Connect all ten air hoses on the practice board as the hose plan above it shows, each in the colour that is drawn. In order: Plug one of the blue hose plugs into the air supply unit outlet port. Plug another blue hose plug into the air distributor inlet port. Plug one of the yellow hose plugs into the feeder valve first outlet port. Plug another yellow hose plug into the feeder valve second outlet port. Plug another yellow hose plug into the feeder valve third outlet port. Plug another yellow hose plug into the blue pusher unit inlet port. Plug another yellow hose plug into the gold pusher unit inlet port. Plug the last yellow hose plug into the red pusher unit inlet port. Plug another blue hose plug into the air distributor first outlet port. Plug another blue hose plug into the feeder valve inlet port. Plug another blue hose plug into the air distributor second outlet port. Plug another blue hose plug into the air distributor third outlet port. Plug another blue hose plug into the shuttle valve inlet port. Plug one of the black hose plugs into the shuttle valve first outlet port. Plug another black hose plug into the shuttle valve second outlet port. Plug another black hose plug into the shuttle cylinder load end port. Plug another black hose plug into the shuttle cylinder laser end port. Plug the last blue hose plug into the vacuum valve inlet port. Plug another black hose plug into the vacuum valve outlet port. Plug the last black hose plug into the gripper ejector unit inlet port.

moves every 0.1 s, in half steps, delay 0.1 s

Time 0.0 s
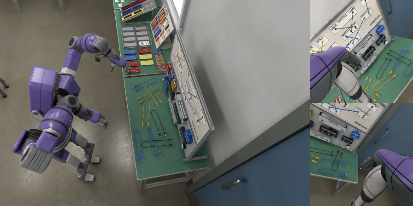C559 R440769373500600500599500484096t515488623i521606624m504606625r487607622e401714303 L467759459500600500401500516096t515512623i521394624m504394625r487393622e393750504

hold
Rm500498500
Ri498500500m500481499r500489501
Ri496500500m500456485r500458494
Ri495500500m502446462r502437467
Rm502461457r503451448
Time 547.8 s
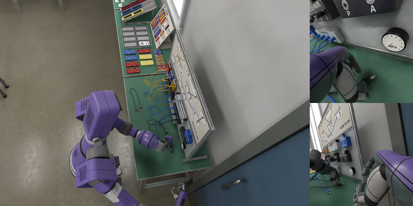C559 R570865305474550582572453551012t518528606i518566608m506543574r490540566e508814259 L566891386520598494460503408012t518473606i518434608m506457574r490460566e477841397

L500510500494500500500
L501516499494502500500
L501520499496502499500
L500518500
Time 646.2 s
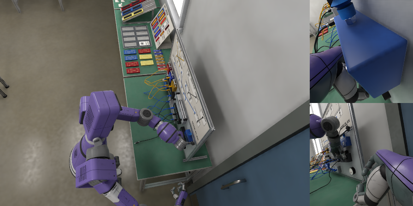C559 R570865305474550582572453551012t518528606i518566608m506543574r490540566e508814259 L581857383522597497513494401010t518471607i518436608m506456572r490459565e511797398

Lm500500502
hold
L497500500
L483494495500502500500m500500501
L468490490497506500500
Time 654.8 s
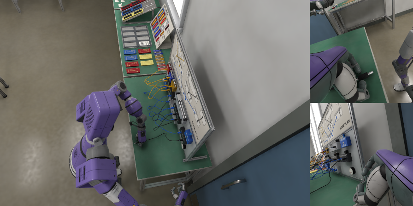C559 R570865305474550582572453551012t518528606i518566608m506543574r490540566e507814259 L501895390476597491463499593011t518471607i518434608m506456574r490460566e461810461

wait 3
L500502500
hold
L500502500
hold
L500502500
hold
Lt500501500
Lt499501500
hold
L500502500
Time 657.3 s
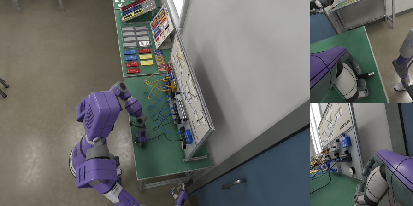C559 R570865305474550582572453551012t518528606i518566608m506543574r490540566e507814259 L501896390476597491463499593003t518467606i518442608m506456574r490460566e462810461

L500496500t501494497i502508496
L500490500t501488494i502512493m500500497r500500497
L500486500t501485492i502514491m500500497r500500497
L500486500t501489494i502510494m500500497r500500497
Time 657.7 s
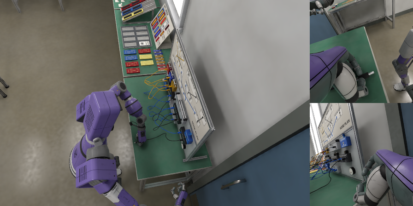C559 R570865305474550582572453551012t518528606i518566608m506543574r490540566e507814259 L501895390476597491463499593001t518466605i519444607m506456571r490460562e461809461

L500488500t500493497i501508497m500500497r500500497
L500486500m500500497r500499497
L499488499m500500497r500499497
Lm500500497
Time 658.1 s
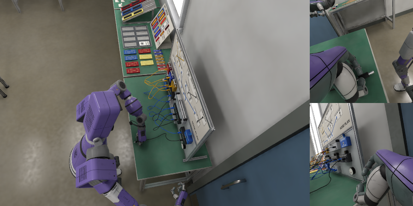C559 R570865305474550582572453551012t518528606i518566608m506543574r490540566e507814259 L501892390476597491463499593000t518465606i519444608m507456567r490459558e461808462

L500500500
Lm500499498r500499499
hold
L501500499501498501500
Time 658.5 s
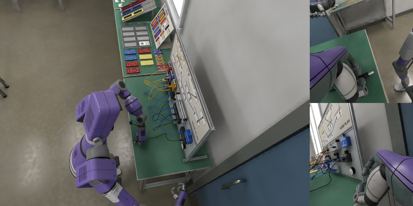C559 R570865305474550582572453551012t518528606i518566608m506543574r490540566e507814259 L501892390476597491463499593001t518465606i519444608m507455563r490458556e461808462

L503498494501492501500
L507496490500484500500
L511492483499476499500
L513488477500470497500
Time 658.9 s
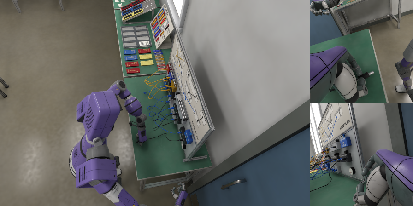C559 R570865305474550582572453551012t518528606i518566608m506543574r490540566e507814259 L502891389477597490455499589001t518465606i519444608m507455563r490458556e461808462

L514488472501468499500
L513490471500468500500
L513490468499466499500m500500499r500499499
L514488470499466499500
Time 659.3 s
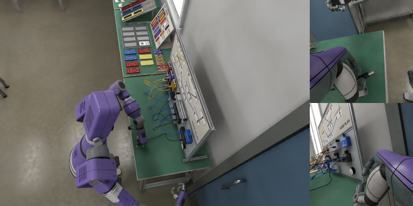C559 R570865305474550582572453551012t518528606i518566608m506543574r490540566e507814259 L506888381481597484433499574001t518465606i519444608m507455563r490457556e459810462

L514488472501466499500
L512488475501466499500
L512488478500468500500t500492496i502508494
L515486478500468500500t500490495i502510493
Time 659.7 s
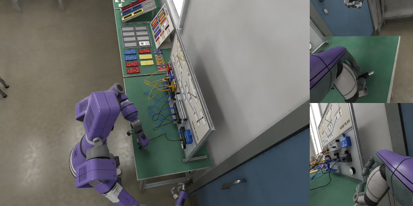C559 R570865305474550582572453551012t518528606i518566608m506543574r490540566e507814259 L509885376486597480416499555001t518465606i519444608m507455562r490457555e455817459

L516486474500466500500t501492496i502509494
L514486472501466499500t500490495i502510493e497536473
L513486474501466499500t501488494i503512492
L512486475500468500500t500490495i502510493
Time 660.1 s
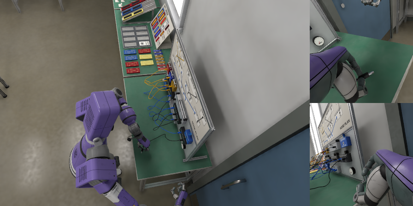C559 R570865305474550582572453551012t518528606i518566608m506543574r490540566e507814259 L512882370492597477405499532001t518465606i519444608m507455562r490457555e454825453

L512486475500468500500t500492496i502509494
L513484474501468499500t500493497i501508496
L515482475500468500500t500491496i502509494
L516480477500466500500t500492496
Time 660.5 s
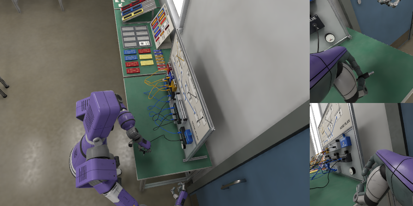C559 R570865305474550582572453551012t518528606i518566608m506543574r490540566e507814259 L515879365497597476400499508001t518465606i519444608m507455562r490457555e455833445

L520478481500468503500t500493497i501508495
L525478485499468504500t501492496i502508494
L526474489499468507500t500493497i501508495
L524474489498470509500e534514458
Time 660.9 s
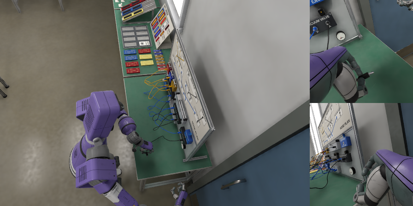C559 R570865305474550582572453551012t518528606i518566608m506543574r490540566e507814259 L520874362500597475401497486001t518465606i519445608m507455562r490457555e458838437

L525472490498470509500t500492496i502508495
L522476491499472507500t500493496
L514484494500482503500
hold
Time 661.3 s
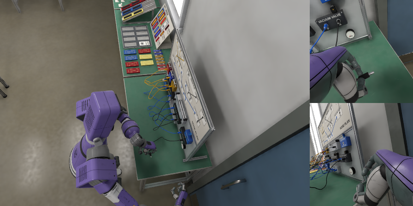C559 R570865305474550582572453551012t518528606i518566608m506543574r490540566e507814259 L525869359501596473407491465001t518465606i520444608m507455562r490457555e464841428

hold
hold
L513488495499488504500
L522476491497474506500
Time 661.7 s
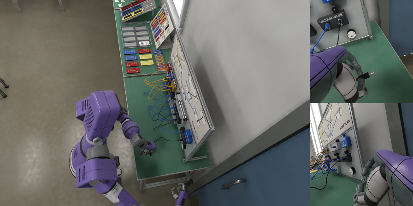C559 R570865305474550582572453551012t518528606i518566608m506543574r490540566e507814259 L525868359501596473408490463000t518465606i520444608m507455562r490457555e465841427

L526472489498468509500t501492497
L528472490498468509500t501493497
L529468494496468507500
L530466500495468509500e535488465
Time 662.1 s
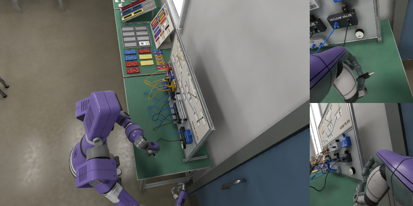C559 R570865305474550582572453551012t518528606i518566608m506543574r490540566e507814259 L531862357501596471420484443000t518465606i520445608m507455562r490457555e471842416

L531464507492470509500e540478480
L536464511490472507500e548468498
L537464513490470507500e571438532
L537462515490470507500e573426542
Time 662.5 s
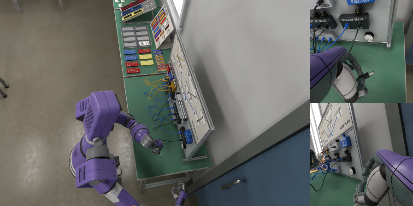C559 R569865305473550582572453552012t518528606i518566608m506543574r490540566e507814259 L539854358503594465436475428000t518465606i520445608m507455562r490457555e480838412

L539464520490470507500t501492496e555436529
L540466518489470509500t501493497e545446516
L540462518488470508500e539450511
L539462517489470506500t501491496i501509494e533454508
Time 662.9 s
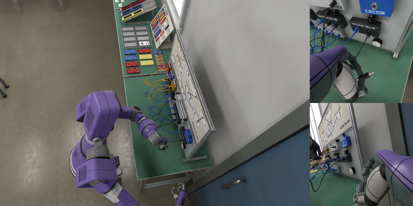C559 R570865305474550582572453551012t518528606i518566608m506543574r490540566e507814259 L548845362507590458459464416000t518465606i520445608m507455562r490457555e495821419

L536468517490470505500t501489495i501511493e524462503
L535474516490470505500t502488493i502512491e520466502
L533480517490470502500t502486492i501514490e517468505
L535482521492468500500t502484491i502516489e516468509
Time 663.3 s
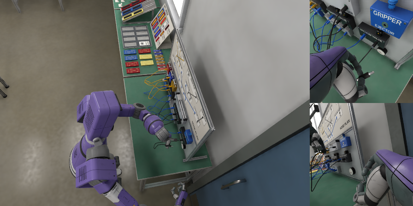C559 R570865305474550582572453551012t518528606i518566608m506543574r490540566e507814259 L557839366515587454480457412000t518465606i519445608m507455562r490457555e500813419

L535482521492468500500i504516489e514470508
L536482520492468500500t501487493i502512492e514470505
L536484520493470499500t501491495i502509494
L536486520493472499500t501489494i502511493e511476500
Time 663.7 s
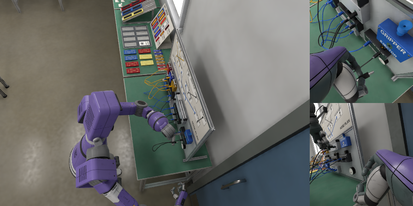C559 R570865305474550582572453551012t518528606i518566608m506543574r490540566e507814259 L565835371526585453501451413000t518465606i520445608m507455562r490457555e503807420

L542490522493474499500e513468501
L545492522496480499500t501491495i501509494e513464501
L536496517497490500500t501492496i501508495
L523498513t501490495i502509494e507480504
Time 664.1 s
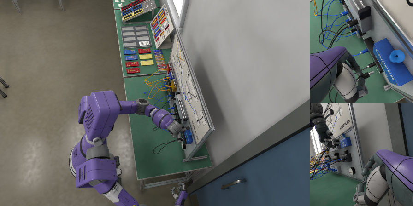C559 R570865305474550582572453551012t518528606i518566608m506543574r490540566e507814259 L574834375533583454514448416000t518465606i519445607m507455562r490457555e506801420

L512498508t501491495
Lt501493497i502507496
hold
hold
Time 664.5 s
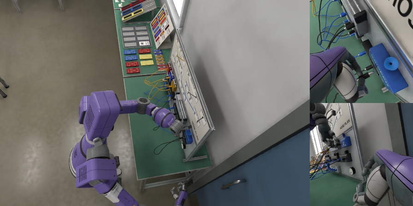C559 R570865305474550582572453551012t518528606i518566608m506543574r490540566e507814259 L575833376533583454514448416000t518465606i520445608m507455562r490457555e506799420

Lt501493496
hold
hold
hold
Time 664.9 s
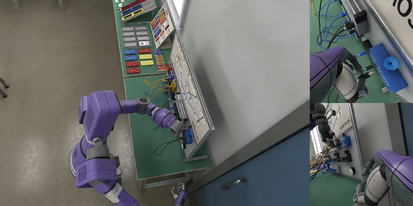C559 R570865305474550582572453551012t518528606i518566608m506543574r490540566e507814259 L575833376533583454514448416000t518465606i520445608m507455562r490457555e506799420

hold
hold
hold
hold
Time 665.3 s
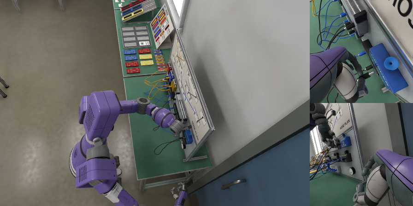C559 R570865305474550582572453551012t518528606i518566608m506543574r490540566e507814259 L575833376533583454514448416000t518465606i520445607m507455562r490457555e506799420

L503500500499500501500
L506500503499500504500e504484498
L506498503499500507500
L504498501499500507500e507480498
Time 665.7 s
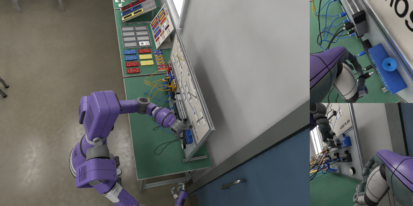C559 R570865305474550582572453551012t518528606i518566608m506543574r490540566e507814259 L576833376531583454515448416000t518465606i520445607m507455562r490457555e507798420

L503500500499502507500
L503498503499500507500e504482498
L503498503499500504500
hold
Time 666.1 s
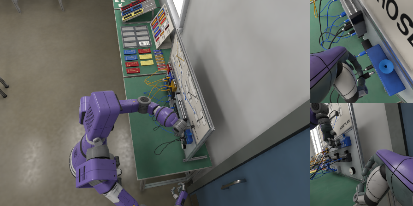C559 R570865305474550582572453551012t518528606i518566608m506543574r490540566e507814259 L577833376527584453517448417000t518465606i520445607m507455562r490457555e508793419

hold
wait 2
L500498500
L501498499
L501498499
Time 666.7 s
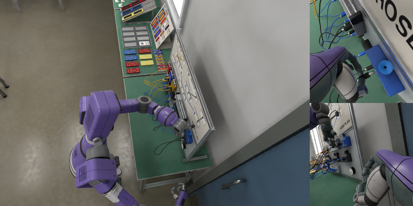C559 R570865305474550582572453551012t518528606i518566608m506543574r490540566e507814259 L577833377526584453517448417000t518465606i520445607m507455562r490457555e508793419

L501498499
L500498500
hold
hold
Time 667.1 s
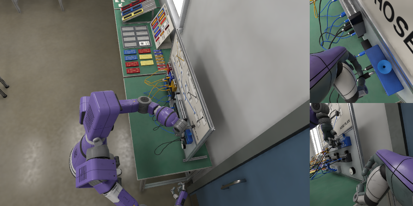C559 R570865305474550582572453551012t518528606i518566608m506543574r490540566e507814259 L577833376526584453517448417000t518465606i520445607m507455562r490457555e508793419

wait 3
L501500501t502491496i500509495
hold
L503498500
L504498501
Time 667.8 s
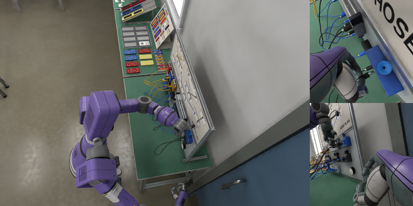C559 R570865305474550582572453551012t518528606i518566608m506543574r490540566e507814259 L577833377526584453517448417000t519465606i519445607m507455562r490457555e508793419

L504500501
L504500501
L506498503t501489494
Lt501487493i502511494
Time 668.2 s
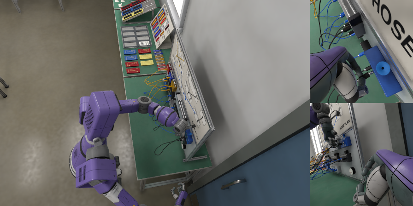C559 R569865305474550582572453551012t518528606i518566608m506543574r490540566e507814259 L578833377526584453517448417000t519465606i519446607m507455562r490457555e508792419

L500500500t502484491i503513491
L500502500i503515491
Li502515490
Lt503484490
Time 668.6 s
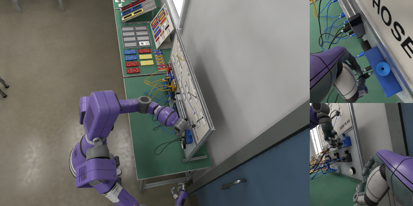C559 R570865305474550582572453551012t518528606i518566608m506543574r490540566e507814259 L578833377526584453517448417000t518465606i519445608m507455562r490457555e508793419

hold
hold
L499500499t502483489i503515489
L496500499t502481488i503517488
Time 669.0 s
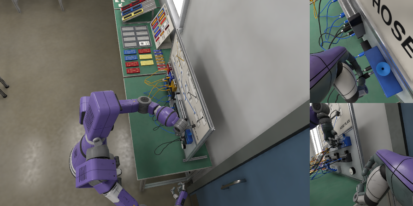C559 R570865305474550582572453551012t518528606i518566608m506543574r490540566e507814259 L578833377526584453517448417000t519465607i519445608m507455562r490457555e508793419

L493498499t502485491i503514491
L496496499t502489494i502510494m500499499e500490506
L499496499t502491495i502508495
Le503486503
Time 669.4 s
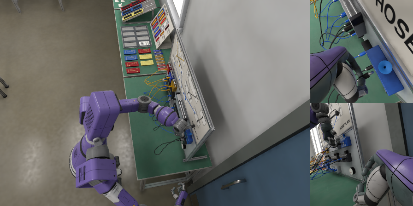C559 R570865305474550582572453551012t518528606i518566608m506543574r490540566e507814259 L577832376526584453517448416000t519465607i519445608m507454562r490457555e508792420

L501500499m500501501
hold
hold
hold
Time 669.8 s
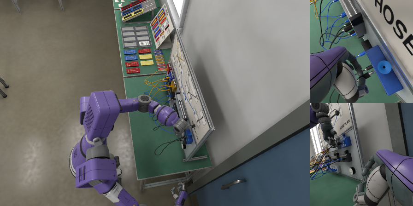C559 R570865305474550582572453551012t518528606i518566608m506543574r490540566e507814259 L577832376526584453517448417000t519465607i520445608m507455562r490457555e508790420

hold
hold
L501500499
L503502500
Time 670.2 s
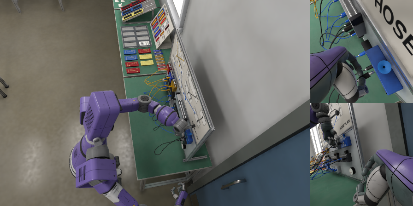C559 R570865305474550582572453551012t518528606i518566608m506543574r490540566e507814259 L577832376526584453517448417000t519465607i520445608m507455563r490457555e509790420

hold
hold
hold
hold
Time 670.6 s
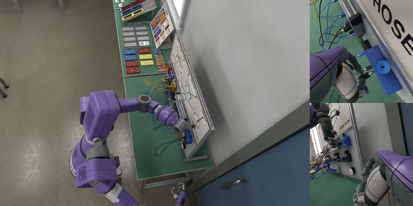C559 R570865305474550582572453551012t518528606i518566608m506543574r490540566e507814259 L577832376526584453517448417000t519465607i520445608m507455563r490457555e509790420

hold
hold
hold
hold
hold
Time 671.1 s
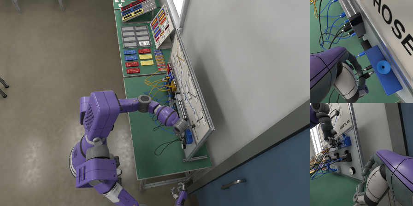C559 R570865305474550582572453551012t518528606i518566608m506543574r490540566e507814259 L577832376526584453517448417000t519465607i520445608m507455563r490457555e509790420

L501500501
hold
L504500501
L506500500
L506500500
